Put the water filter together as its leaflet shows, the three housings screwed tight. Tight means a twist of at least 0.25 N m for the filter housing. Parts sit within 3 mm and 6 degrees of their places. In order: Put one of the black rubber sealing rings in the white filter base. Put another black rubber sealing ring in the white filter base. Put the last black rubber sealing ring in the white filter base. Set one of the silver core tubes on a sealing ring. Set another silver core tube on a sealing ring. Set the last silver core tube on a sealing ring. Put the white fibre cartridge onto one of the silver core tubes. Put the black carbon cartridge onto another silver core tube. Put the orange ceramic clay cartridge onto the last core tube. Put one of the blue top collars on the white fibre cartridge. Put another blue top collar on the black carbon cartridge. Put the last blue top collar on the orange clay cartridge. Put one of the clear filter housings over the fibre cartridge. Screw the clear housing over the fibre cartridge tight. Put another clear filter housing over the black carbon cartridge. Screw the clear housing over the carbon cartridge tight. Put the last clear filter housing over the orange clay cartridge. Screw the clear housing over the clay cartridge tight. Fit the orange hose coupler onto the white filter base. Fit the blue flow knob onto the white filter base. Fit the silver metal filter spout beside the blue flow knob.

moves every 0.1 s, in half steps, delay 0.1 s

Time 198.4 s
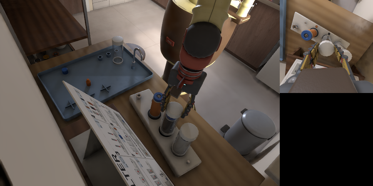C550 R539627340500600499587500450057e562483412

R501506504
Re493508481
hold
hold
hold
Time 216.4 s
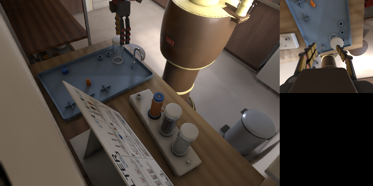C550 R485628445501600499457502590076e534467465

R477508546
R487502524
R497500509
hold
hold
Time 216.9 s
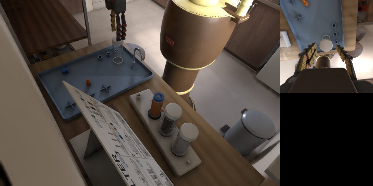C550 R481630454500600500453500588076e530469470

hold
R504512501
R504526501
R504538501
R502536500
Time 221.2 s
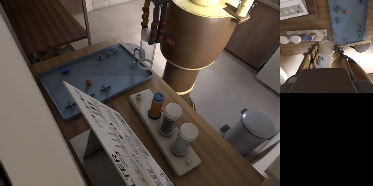C550 R515586386499600501453499588057e563453456

R552530399
R547532410
R539530425
R529522447
R518512469500500500500
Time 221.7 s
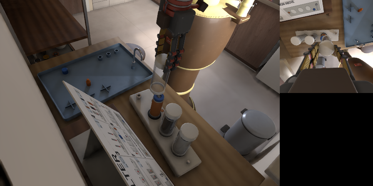C550 R526595363500600501453499588057e562460439

R508502489
R504498497
hold
hold
hold
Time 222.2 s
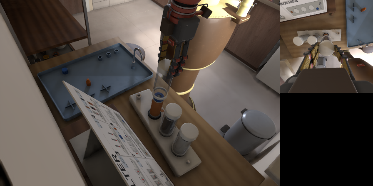C550 R528596360499600501453499588057e563462436

hold
R499496504
hold
hold
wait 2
R502500502
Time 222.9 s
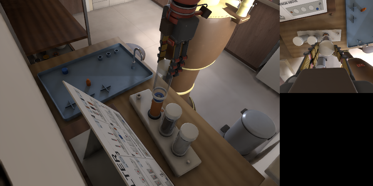C550 R528596360499600501453499588057e562462435

R502504502498496500500
R500508502498482500500
R501510504500462500500
R501512504500430500500
R500514502500402500500
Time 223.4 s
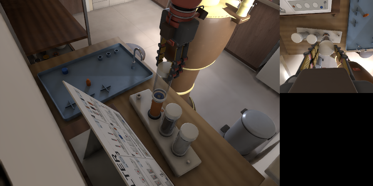C550 R528599360499600501438499578057e562463435

R501518504498388498500
R501524504500384498500
R501530504498384500500
R500534502498384500500
R503538506498382500500
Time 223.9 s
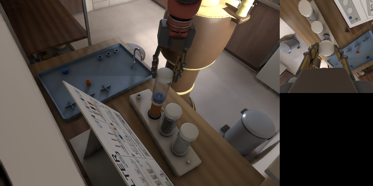C550 R528606360500600500400500491057e561465432

R503540504500382500500
R501540504498382500500
R501540504498382500500
R501538506498382500500
R501534504498382500500
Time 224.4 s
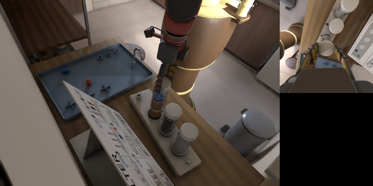C550 R528617360500600499457500410057e558471427

R500530502498382500500
R501528504500382500500
R501520504498384500500
R500516502498390500500
R501510504498414500500
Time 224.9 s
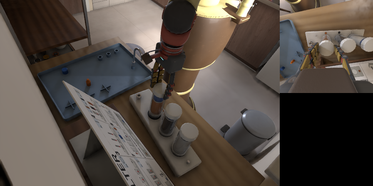C550 R528625360501600499555499417057e556475423

R501506504500440500500
R501504504500470500500
R501506504
R500506502500498500500
R500506502
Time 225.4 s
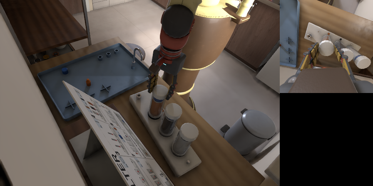C550 R528628360501600500581499442057e556477422

hold
hold
R501504504500544500500
R501504504500588500500
R503504504500612500500
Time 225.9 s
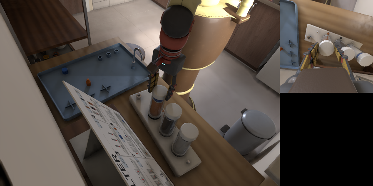C550 R528628360501600500570499428057e555478421

R502504502500614500500
R502504502502614500500
R502504502502614500500
R502504502502614500500
R500504502502614498500
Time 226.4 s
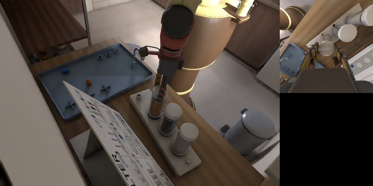C550 R528628360500600499479499402057e556478422

R500504502502614498500
R500504502502614498500
R500504502502614498500
R500504502502614498500
R500504502501614496500
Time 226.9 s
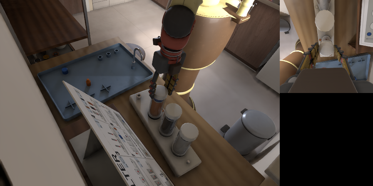C550 R528628360499600499407499463057e556478421

R500504502501614496500
R500504502499614496500
R500504502499614496500
R500504502499614496500
R500504502499614496500
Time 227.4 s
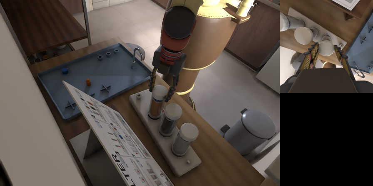C550 R528628360499600500418499557057e556478421

R500504502497614496500
R500504502498614498500
R500504502498614498500
R500504502498614498500
R500504502498614500500
